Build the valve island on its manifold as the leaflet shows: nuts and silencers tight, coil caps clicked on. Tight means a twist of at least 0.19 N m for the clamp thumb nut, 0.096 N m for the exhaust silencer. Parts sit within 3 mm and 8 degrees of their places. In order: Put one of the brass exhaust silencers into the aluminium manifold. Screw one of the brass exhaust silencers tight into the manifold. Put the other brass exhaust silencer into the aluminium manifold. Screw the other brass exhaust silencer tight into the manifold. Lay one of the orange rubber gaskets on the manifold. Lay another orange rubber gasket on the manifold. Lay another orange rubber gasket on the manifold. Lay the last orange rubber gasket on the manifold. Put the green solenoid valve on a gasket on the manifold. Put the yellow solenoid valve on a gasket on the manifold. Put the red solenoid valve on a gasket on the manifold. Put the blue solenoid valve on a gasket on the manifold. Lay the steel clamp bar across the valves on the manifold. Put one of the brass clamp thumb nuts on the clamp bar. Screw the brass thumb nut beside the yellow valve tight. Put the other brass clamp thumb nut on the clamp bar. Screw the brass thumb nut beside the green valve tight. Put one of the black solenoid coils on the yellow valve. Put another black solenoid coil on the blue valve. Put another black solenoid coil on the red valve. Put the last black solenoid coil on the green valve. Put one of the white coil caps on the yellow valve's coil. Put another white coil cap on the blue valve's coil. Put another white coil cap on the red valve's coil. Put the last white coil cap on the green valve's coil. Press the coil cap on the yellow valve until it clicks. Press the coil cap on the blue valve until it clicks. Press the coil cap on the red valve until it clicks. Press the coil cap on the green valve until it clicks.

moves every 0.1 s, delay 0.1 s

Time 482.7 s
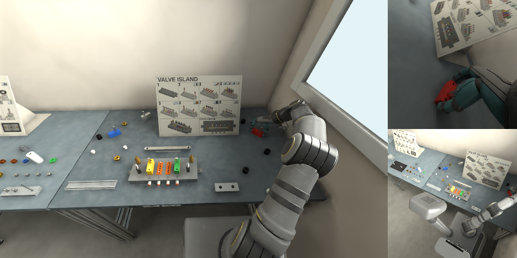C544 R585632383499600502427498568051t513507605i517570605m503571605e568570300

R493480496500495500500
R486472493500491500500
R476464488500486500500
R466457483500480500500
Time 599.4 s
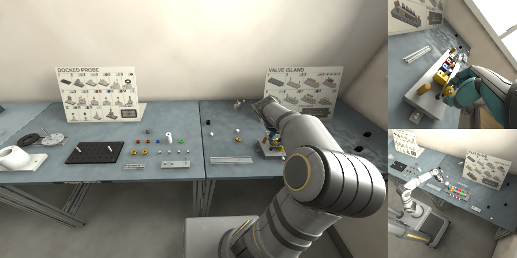C544 R590618351502600500600498493018t511523604i519552605m504554605e549550275

Rt499499500i500501500m500501500
Rt499499500i500502500m500502500
Rt500498500i500502500m500503500
Rt500498500i500502500m500503500
Rt501493500i500509500m500508500
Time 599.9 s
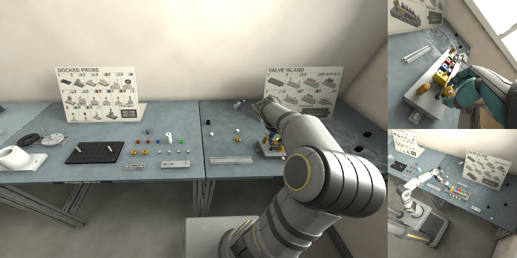C544 R591618351502600500600498492023t509520604i519555606m504556606e549550275

Rt502495500i499508500m500506500
Rt502497500
Rt502500500
hold
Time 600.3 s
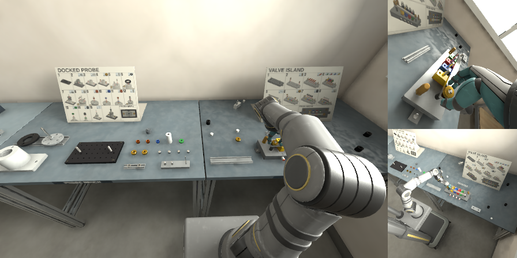C544 R590618351502600500600498492035t512516604i518563606m504562606e549550275

hold
R500500500500493500500
R500500500500474501500
R500500499499456501500
R500500499500444501500
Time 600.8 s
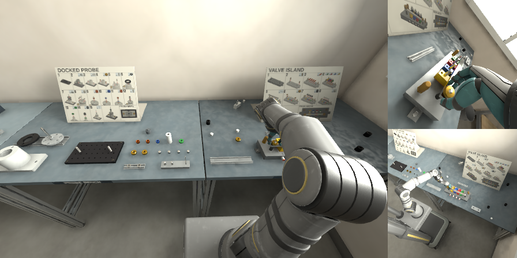C544 R590618351501600500600499508034t512516604i518563606m504562606e547550274

R500500500500441500500
R501500501501442499500
R502499502502448499500m499501500
R502499502502464499500m499502500
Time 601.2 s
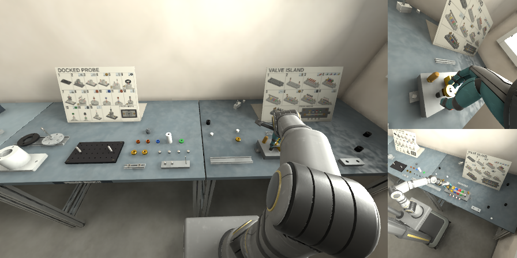C544 R590618351501600499573500568034t512516604i518563606m504561605e537548266

hold
R501499501500493500500
R500500501500498500500
Rm501500500
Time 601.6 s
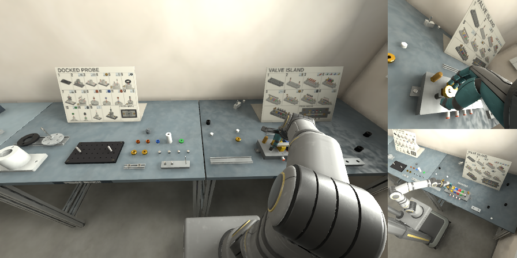C544 R590618352502600501555498583035t512516604i518563606m503563605e537548264

R500500500
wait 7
R500501501
hold
hold
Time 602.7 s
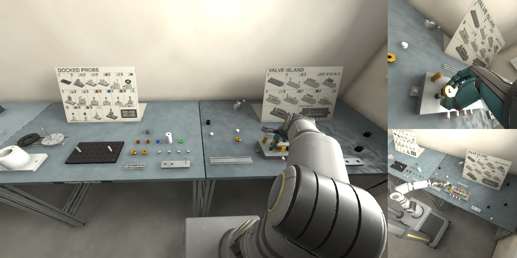C544 R590618352502600501555498583035t512516604i518563606m504563605e537548264

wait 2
R500500500t501503500i500496500m500497500
Rt501505500i500494500m500495500
hold
Rt500504500i500494500m500495500
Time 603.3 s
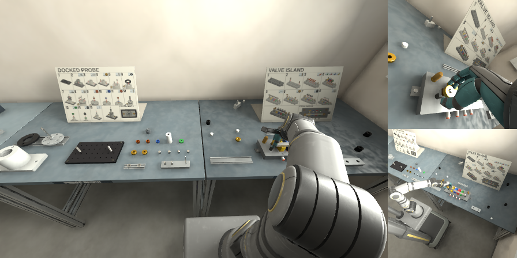C544 R590618351502600501555498584030t513518604i518560606m504561605e537548264

Rt500504500i500494500m500495500
Rt500504500i500494500m500495500
R500500500500502500500t500499500i499499499m500495500
R500500500499511500500t500499500m500495500
